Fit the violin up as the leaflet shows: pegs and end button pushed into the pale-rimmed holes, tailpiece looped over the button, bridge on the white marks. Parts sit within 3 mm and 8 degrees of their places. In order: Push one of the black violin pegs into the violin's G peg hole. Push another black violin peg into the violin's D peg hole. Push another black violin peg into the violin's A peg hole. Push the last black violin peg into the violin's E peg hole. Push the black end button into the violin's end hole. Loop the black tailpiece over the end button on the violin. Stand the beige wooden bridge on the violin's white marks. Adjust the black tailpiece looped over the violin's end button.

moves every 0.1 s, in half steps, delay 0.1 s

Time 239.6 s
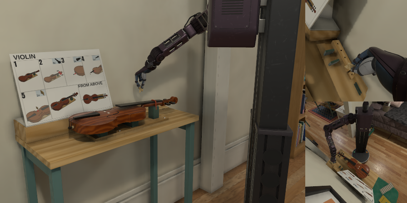C514 R482576631500600501408500540000t513534605i520547605m505547605r491534549l482533545e559495626

R445478371498444499500e441494488
R445490371498444499500e430496483
R443496370499444502500t501513494r500501499l500501499
R444498368499444502500
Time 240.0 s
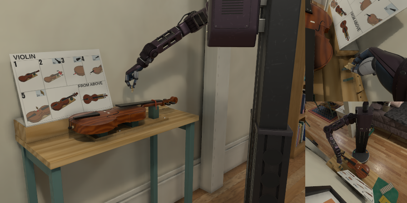C514 R471572607501600500400501504000t513534605i520547605m505547605r492535548l482534544e549494624

R445498371500446500500
R446498369500446500500e406490455
R445498371500446500500
R447500375500448500500
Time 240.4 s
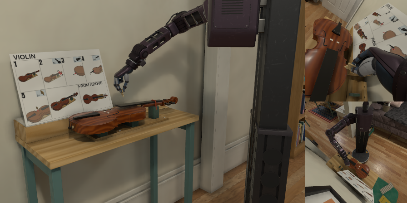C514 R461572583500600500405500468000t512534604i520546605m505546605r492535547l482535543e533494617

R451506388500454500500
R461514406499464502500
R473524430499474502500
R481530446499482502500
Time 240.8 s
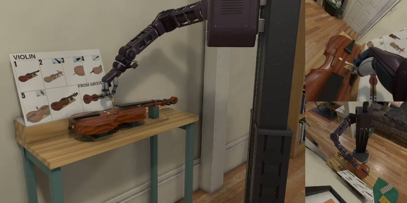C514 R450574560500600500420500440000t512534604i520546605m505546605r492535547l482535543e515494603

R486528462500488500500
R490522473500492500500
R495514484
hold
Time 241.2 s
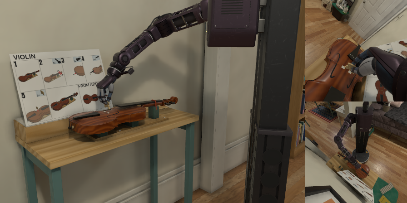C514 R448578554500600500425500434000t512534604i520546605m505546605r492535547l482535543e512499598

hold
hold
R504502498498498503500
R504506498495498504500
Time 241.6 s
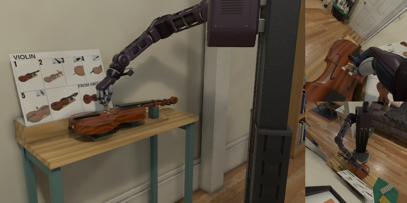C514 R447579553499600499426499433000t512534604i520546605m505546605r492535547l482535543e512500598

R506510499492498507500
R504512501491498506500
R504512501492498507500
R503510500
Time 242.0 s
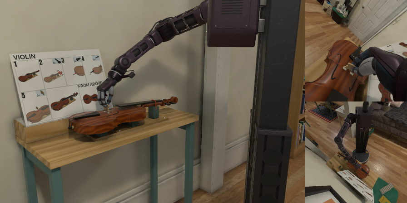C514 R448582553496600494427493432000t512534604i520546605m505546605r492535547l482535543e515505599

R501506498
R502504497t501513496r500501500
R502502497
hold
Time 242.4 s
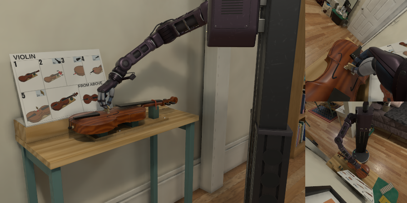C514 R448583553495600493427492432000t512534604i520546605m505546605r492536547l482535543e516506599

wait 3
Rt500507498i499497499m500497499
Rt500499500i500499500m500499500
Rt500498500i500502500m500502500
Rt500496500i500504500m500504500
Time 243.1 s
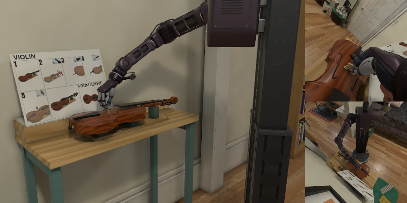C514 R448583553495600493427492432001t512533605i520547605m505547605r492536547l482535543e516506599

Rt500489500i501511500m500511500r500500501l500500501
Rt501485499i500514500m500514500r500500503l500499503
Rt501488500i500510500m500510500r500499504l500499502
Rr500498506l501498504
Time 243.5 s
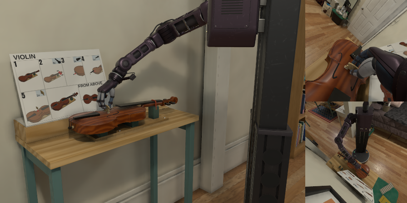C514 R448583553495600494427492432020t512524605i520556605m505556605r492536548l482535544e516506599

Rt500498500l500500503
hold
Rr500500502l500500501
Rl500500501
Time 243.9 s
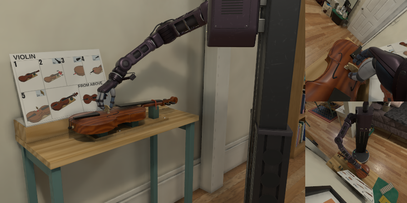C514 R448583553495600494427492432031t513518604i520561605m505561605r492534555l482533548e516506599

Rl501499502
Rl500500501
hold
Rl500500501
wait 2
R502492497t500488500i500512500m500512500
R502484497t500477500i500524500m500524500
R504464501t500474499i500523500m500526500e496464515
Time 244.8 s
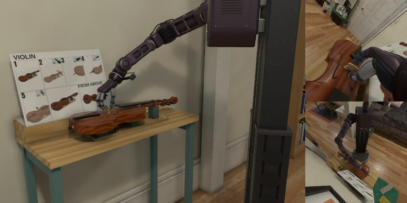C514 R448583553495600493427492432035t513516605i520563606m505563605r492534555l482533550e516506599

R512446504
R524424511i500507498
R534412515
R540406520m500501500
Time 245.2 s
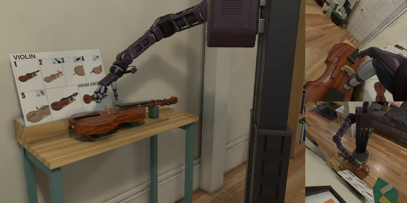C514 R450571555495600494427492432080t513490604i520587605m505589605r492534555l482533550e518494606

R541410518
R533426512
R522450507e526464522
R512474501
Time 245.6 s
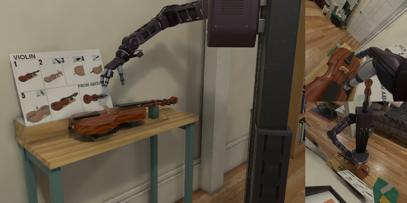C514 R457557558494600494427492432080t513490603i520586605m505590605r492534555l482533550e523486612

hold
hold
R501498498
hold
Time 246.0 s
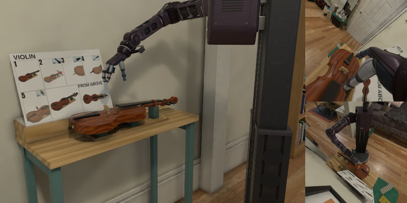C514 R458554559495600494427492432080t513490603i520586605m505590605r492534555l482533550e524483613

hold
hold
R496502492500510500500t500516501i500490500m500488500
R490506487498522499500
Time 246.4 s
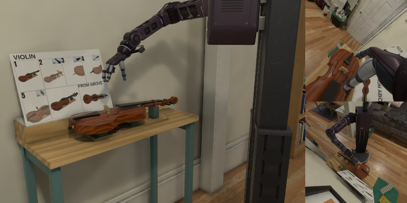C514 R458554559495600494427492433080t513490603i520586605m505589605r492534555l482533550e524483613

R480514477500540497500i500491500m500489500
R470518470500554497500t500510500i500491499m500488500
R459520464500566497500i500489500m500488500
R456520465498572499500t500507500i500490500m500488500
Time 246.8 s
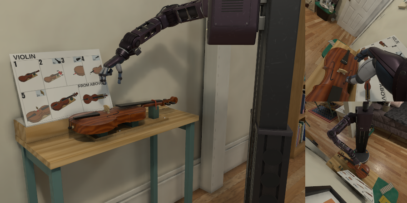C514 R454557555496600494411493455052t513508605i520572606m505573606r492534555l482533550e522487611

R455522464497574498500i500495500m500495500
R456522462498576499500t500503500i500497500m500496500
R457524460500574497500t500499500i500499500m500499500e451546423
R457522460500574497500t500504499i500496499m500496499r500500499l500500499e448536413
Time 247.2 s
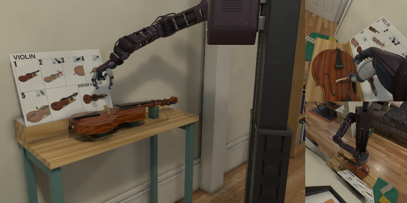C514 R445561549495600495400495501038t513513605i520564606m505564605r492534555l482533550e515499601

R457522460500574497500t500502500i500499500m500499500r500499500e449532404
R459524462498574496500t500505499i500497499m500497499e451534393
R459524462498574496500t500501500i500501500m500501500e454522385
R459526464500572497500e458514376
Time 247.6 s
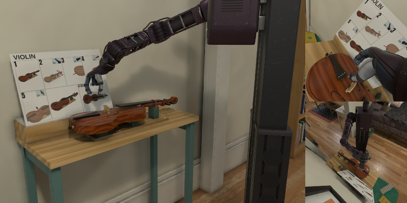C514 R436565542495600495412498547032t513516604i520562605m505562605r492533555l482533550e506505584

R464530468500562497500t500499501
R473540472500550497500
R488548483501530498500t500499500
R497556490501516498500
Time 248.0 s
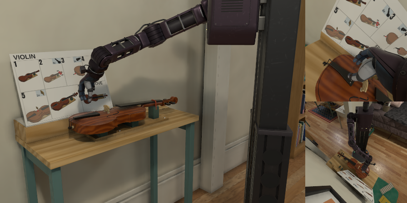C514 R430572536496600496435500576034t513516605i520563605m505563605r492533555l482533550e500508562

R502548497
R502536497
R501518498
hold
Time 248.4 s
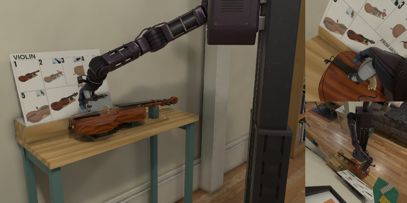C514 R430580536496600496439501579035t513515604i520563605m505563605r492533555l482533550e501512552

hold
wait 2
R501506498504500501500e498512499
R501516498508500499500
R502526497511498498500
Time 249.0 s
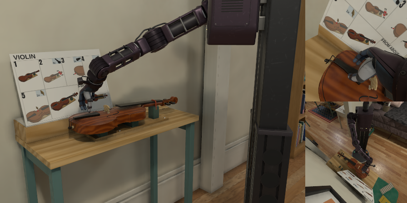C514 R430581536496600497438500579035t513515604i520563605m505563605r492533555l482533550e501513551

R502528497511498498500
R504524498
R504516498
hold
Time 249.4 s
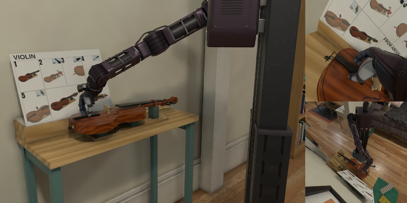C514 R430586536497600503438496578035t513515604i520563605m505563605r492533555l482533550e502516544

R500502500
R500500500
hold
Rt500501500
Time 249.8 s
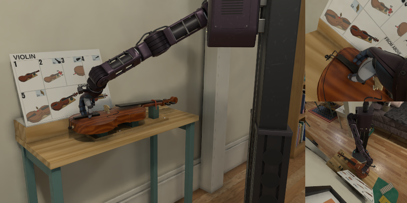C514 R430587536497600504438495578036t512515604i520563605m505563605r492533555l482533550e503516542

hold
Rt500505500i500496500m500496500
hold
Ri500496500m500496500
Rt500505500i500496500m500496500
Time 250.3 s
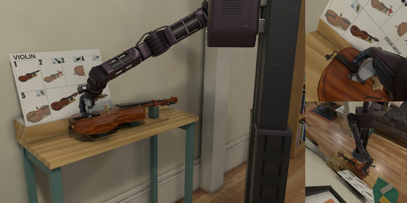C514 R430587536497600504438496578030t512516604i520560605m505560605r492533555l482533550e503516542

Rt500505500i500496500m500495500
Ri500496500
Rt501501500i500496500m500501500
Rt501505499i500499500m500499499
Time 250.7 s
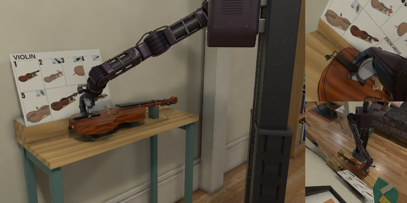C514 R430587536497600503438496578027t512516605i520556605m505557606r492533555l482533550e503516542

Rt501510498i500498499m500496498r500501499
Rt501515497i499496499m500494498r500500497l501500498
Rt501515497
Ri499495499m500494499
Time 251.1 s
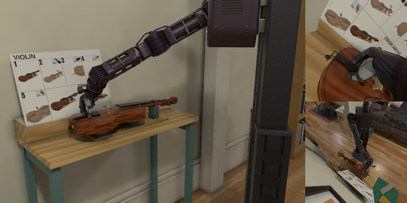C514 R430587536497600503438496578026t512518605i520556605m505557605r492534554l482533549e503516542

Rr500500498l500500498
Rr500500498
Rm499494498r500500498l500500498
R499500502502496501500r500500498l501501498
R498500503500494500500
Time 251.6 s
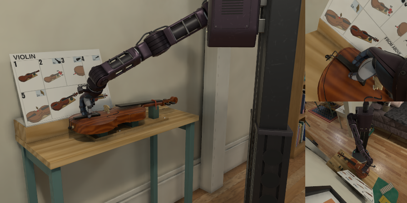C514 R430587536497600503438496578025t512518605i519556605m505557605r492533551l482533546e503516542

R496502505500490500500r500500498l500501498
R498502503500490500500
R498502503502490501500
Rr499501499l500501499
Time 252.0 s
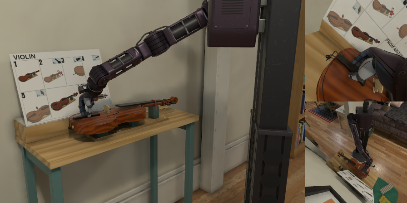C514 R429587536497600503433496574025t512518605i519556605m505557605r492533549l482534544e502516545

hold
R502502501500498500500
hold
Rr500501499
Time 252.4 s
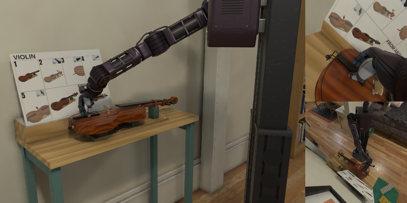C514 R429587537497600503432495573025t513518605i519556605m505557605r491534548l482535543e502516547

R500502500
hold
hold
hold
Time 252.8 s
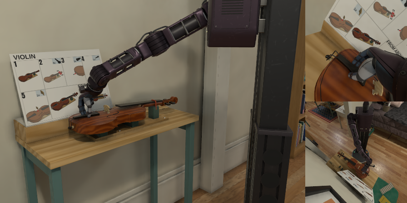C514 R429587537497600503431496573025t512518605i519556605m505557605r491535547l482535543e502516546

hold
R502502501500498500500
R502500501500496500500
R502500501502494501500
R501500498t499514497r500501500
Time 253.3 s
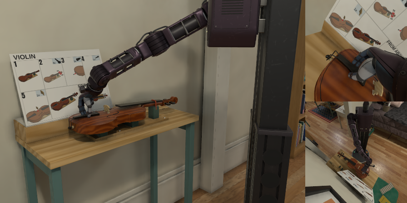C514 R429587537497600503430496572025t513518605i519556605m505557605r491535547l482535543e502516548

hold
hold
Rt500507499i500497499m500497499
Rt501500500i500499500m500499500r500499500
